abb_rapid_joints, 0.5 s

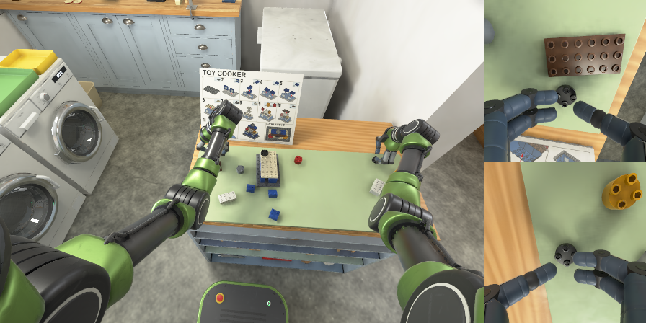R joints 29 40 54 22 -60 145, 692 -513 36, -1 1 -100, -100 -3 1, 18, tips 0 -18 129, 12 17 130, -12 17 130. L joints -12 34 65 -40 -108 -81, 647 173 38, 0 0 -100, -12 99 1, 17, tips 0 18 129, 12 -17 131, -12 -16 131. Torso joints 679. Base. Camera 107 4 792, 56 5 -83, 9 -100 0
T_ROB_R: MoveAbsJ [28.6,39.9,54.1,22.1,-60.3,144.7], vmax, fine, tool0;
T_ROB_R: g_MoveTo 18.4;
T_ROB_R: Set_thumb [0.0,-18.5,129.0];
T_ROB_R: Set_index [11.5,17.1,130.4];
T_ROB_R: Set_middle [-11.5,17.0,130.4];
T_ROB_L: MoveAbsJ [-11.6,33.7,64.8,-40.2,-108.5,-81.3], vmax, fine, tool0;
T_ROB_L: g_MoveTo 17.4;
T_ROB_L: Set_thumb [0.0,17.8,129.4];
T_ROB_L: Set_index [11.5,-16.8,130.8];
T_ROB_L: Set_middle [-11.5,-16.5,130.7];
Set_torso [678.5];
Set_base [0.0,0.0,0.0];

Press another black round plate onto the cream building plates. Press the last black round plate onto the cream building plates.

T_ROB_R: MoveAbsJ [28.9,39.9,53.4,22.0,-59.0,144.6], vmax, fine, tool0;
T_ROB_R: g_MoveTo 18.1;
T_ROB_R: Set_thumb [0.0,-18.4,128.8];
T_ROB_R: Set_index [11.5,16.8,130.4];
T_ROB_R: Set_middle [-11.5,16.9,130.3];
T_ROB_L: MoveAbsJ [-11.6,33.9,64.1,-40.0,-108.0,-80.8], vmax, fine, tool0;
T_ROB_L: g_MoveTo 17.3;
T_ROB_L: Set_thumb [0.0,18.1,129.5];
T_ROB_L: Set_index [11.5,-17.0,131.0];
T_ROB_L: Set_middle [-11.5,-16.6,130.8];
Set_base [-0.1,0.0,0.0];
